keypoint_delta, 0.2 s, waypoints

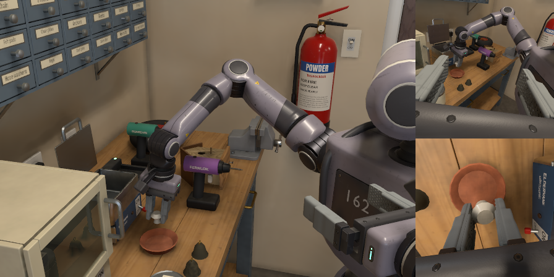R -134 631 948, -13 99 4, -95 -14 27, 29. L 183 309 493, -35 7 93, 94 3 35, 94. Camera 1605, 0 40 92, 100 0 0

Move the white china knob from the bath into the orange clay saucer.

R502534499495500500504501498 L500500500
